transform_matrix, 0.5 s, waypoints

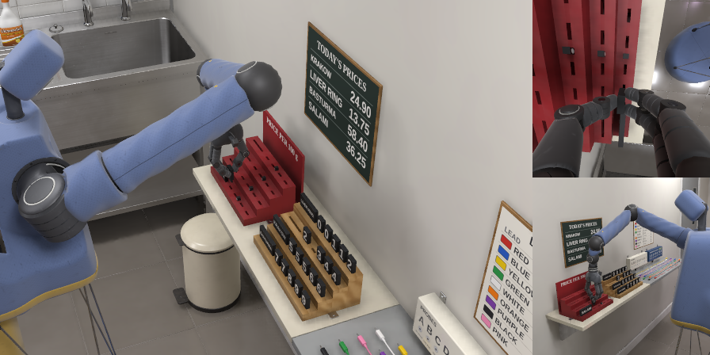R 687 109 103, 7 -2 -100, -99 8 -7, 7, tips 0 -15 175, 15 14 177, -15 14 178. Base. Camera -110 -1680 1449, 38 72 -58, 89 -46 1
matrix: -0.086 -0.994 0.074 0.687 -0.996 0.085 -0.015 0.109 0.009 -0.075 -0.997 0.103; gripper: 0.007; thumb: 0.000 -0.015 0.175; index: 0.015 0.014 0.177; middle: -0.015 0.014 0.178
base: 0.000 0.000 0.000

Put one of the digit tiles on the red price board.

matrix: -0.085 -0.994 0.074 0.686 -0.996 0.085 -0.006 0.109 -0.001 -0.074 -0.997 0.095; gripper: 0.000; thumb: 0.000 -0.005 0.171; index: 0.015 0.004 0.173; middle: -0.015 0.004 0.173
